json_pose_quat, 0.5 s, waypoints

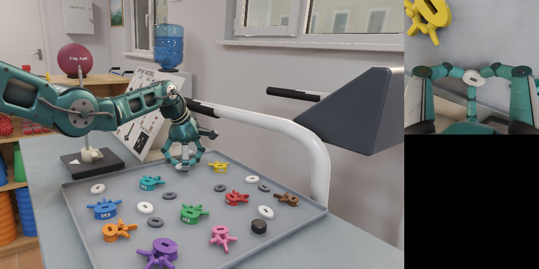R 675 212 872, 1 0 -100, -100 -4 -1, 33, tips 0 -25 136, 22 13 136, -22 13 136. Base. Camera 272 -439 1231, 55 77 -31, 82 -57 4
{"arm": {"position": [0.675, 0.212, 0.872], "rotation": [0.001, -0.721, 0.693, -0.003], "gripper": 0.033, "thumb": [0.000, -0.025, 0.136], "index": [0.022, 0.013, 0.136], "middle": [-0.022, 0.013, 0.136]}, "base": [0.000, 0.000, 0.000]}

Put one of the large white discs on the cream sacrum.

{"arm": {"position": [0.675, 0.212, 1.011], "gripper": 0.019, "thumb": [0.000, -0.023, 0.135], "index": [0.018, 0.012, 0.134], "middle": [-0.017, 0.011, 0.134]}, "base": [0.000, 0.000, 0.001]}
